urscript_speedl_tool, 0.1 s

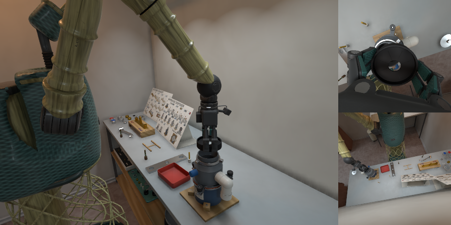R 134 373 693, 0 100 -1, -13 -1 -99, 96. Base. Camera 667, -2 32 95, 100 7 0

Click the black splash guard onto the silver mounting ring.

speedl(in_tool([-0.010, -0.061, 0.075, 0.00, 0.00, 0.00]), a=5)
rq_move(63)
set_base([0.000, 0.000, 0.00])
